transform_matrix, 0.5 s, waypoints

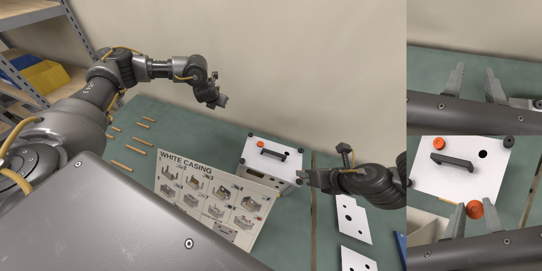R 492 -157 226, 42 34 -84, 57 -82 -5, 28. L 662 259 247, 67 0 -74, 0 -100 0, 31. Base. Camera 115 37 726, 54 31 -78, 49 -87 0
right matrix: 0.711 0.567 0.417 0.492 0.457 -0.822 0.339 -0.157 0.535 -0.051 -0.843 0.226; gripper: 0.028
left matrix: 0.744 0.001 0.668 0.662 -0.003 -1.000 0.004 0.259 0.668 -0.005 -0.744 0.247; gripper: 0.031
base: 0.000 0.000 0.000

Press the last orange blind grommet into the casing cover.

right matrix: 0.853 0.134 0.505 0.612 0.118 -0.991 0.063 -0.113 0.509 0.006 -0.861 0.207; gripper: 0.000
left matrix: 0.745 -0.001 0.667 0.663 -0.004 -1.000 0.003 0.259 0.667 -0.005 -0.745 0.246
